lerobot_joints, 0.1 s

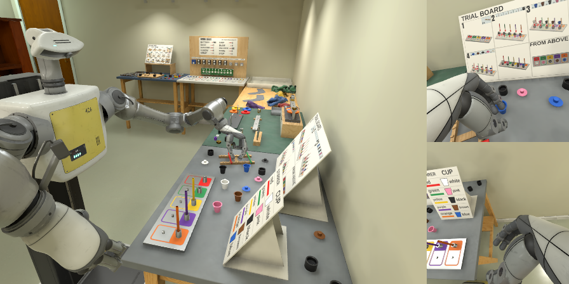R joints 56 109 -60 105 -52 61 -141, 478 -383 221, -27 64 -72, 84 -21 -50, 47, tips 13 19 134, 25 82 136, 7 82 135, -10 43 71. L joints 28 53 -6 106 -131 81 -128, 639 311 76, 12 -34 -93, -94 -34 0, 16, tips 16 -35 134, 25 -67 136, 7 -67 135, -11 -44 71. Torso joints 635. Base. Camera 760 -677 579, -21 89 -40, 97 23 1
{"right_j1.pos": 56.3, "right_j2.pos": 108.5, "right_j3.pos": -60.0, "right_j4.pos": 105.0, "right_j5.pos": -52.4, "right_j6.pos": 61.1, "right_j7.pos": -141.4, "right_grip.pos": 46, "right_thumb_x.pos": 13.3, "right_thumb_y.pos": 18.7, "right_thumb_z.pos": 134.3, "right_index_x.pos": 25.4, "right_index_y.pos": 82.2, "right_index_z.pos": 135.6, "right_middle_x.pos": 6.9, "right_middle_y.pos": 82.5, "right_middle_z.pos": 135.1, "right_ring_x.pos": -10.5, "right_ring_y.pos": 43.3, "right_ring_z.pos": 71.2, "left_j1.pos": 28.0, "left_j2.pos": 53.5, "left_j3.pos": -5.6, "left_j4.pos": 106.1, "left_j5.pos": -131.2, "left_j6.pos": 80.6, "left_j7.pos": -127.6, "left_grip.pos": 15, "left_thumb_x.pos": 15.9, "left_thumb_y.pos": -34.7, "left_thumb_z.pos": 134.3, "left_index_x.pos": 25.4, "left_index_y.pos": -66.9, "left_index_z.pos": 135.6, "left_middle_x.pos": 7.0, "left_middle_y.pos": -66.8, "left_middle_z.pos": 134.8, "left_ring_x.pos": -10.7, "left_ring_y.pos": -43.6, "left_ring_z.pos": 71.5, "t1.pos": 634.7, "forward.pos": 0.0, "left.pos": 0.0, "turn_left.pos": 0.0}

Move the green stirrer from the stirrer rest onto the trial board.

{"right_j1.pos": 56.3, "right_j2.pos": 108.5, "right_j3.pos": -60.0, "right_j4.pos": 104.9, "right_j5.pos": -52.4, "right_j6.pos": 61.2, "right_j7.pos": -141.4, "right_grip.pos": 45, "right_thumb_x.pos": 13.2, "right_thumb_y.pos": 18.7, "right_thumb_z.pos": 134.3, "right_index_x.pos": 25.7, "right_index_y.pos": 82.0, "right_index_z.pos": 135.6, "right_middle_x.pos": 6.9, "right_middle_y.pos": 82.2, "right_middle_z.pos": 135.2, "right_ring_x.pos": -10.3, "right_ring_y.pos": 43.3, "right_ring_z.pos": 71.8, "left_j1.pos": 32.4, "left_j2.pos": 56.0, "left_j3.pos": -10.0, "left_j4.pos": 99.2, "left_j5.pos": -133.3, "left_j6.pos": 82.0, "left_j7.pos": -135.2, "left_grip.pos": 16, "left_thumb_x.pos": 15.7, "left_thumb_y.pos": -35.3, "left_thumb_z.pos": 134.3, "left_index_x.pos": 25.4, "left_index_y.pos": -67.0, "left_index_z.pos": 135.6, "left_middle_x.pos": 7.0, "left_middle_y.pos": -67.0, "left_middle_z.pos": 134.8, "left_ring_x.pos": -10.7, "left_ring_y.pos": -43.6, "left_ring_z.pos": 71.5, "t1.pos": 634.4, "forward.pos": 0.0, "left.pos": 0.1, "turn_left.pos": 0.0}
